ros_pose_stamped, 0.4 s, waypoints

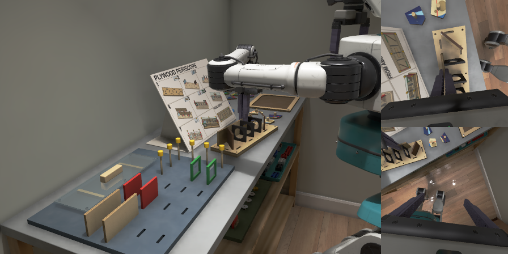R 336 -163 296, 0 0 -100, 0 -100 0, 128. L 529 140 62, 0 0 -100, -92 -40 0, 5. Base. Camera -464 907 483, 83 -45 -34, -48 -88 -2
right_pose: {position: {x: 0.3355, y: -0.1628, z: 0.2955}, orientation: {x: -1.000, y: 0.000, z: -0.001, w: 0.001}}
right_gripper: {position: 0.1280}
left_pose: {position: {x: 0.5290, y: 0.1400, z: 0.0624}, orientation: {x: 0.837, y: -0.548, z: 0.002, w: 0.000}}
left_gripper: {position: 0.0049}
base: {forward: 0.0000, left: 0.0000, turn_left: 0.000}

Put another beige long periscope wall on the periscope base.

right_pose: {position: {x: 0.3352, y: -0.1632, z: 0.2959}, orientation: {x: -1.000, y: 0.000, z: 0.000, w: 0.001}}
left_pose: {position: {x: 0.5291, y: 0.1399, z: 0.0601}, orientation: {x: 0.839, y: -0.544, z: 0.003, w: 0.001}}
left_gripper: {position: 0.0199}
base: {forward: 0.0001, left: 0.0001, turn_left: 0.000}
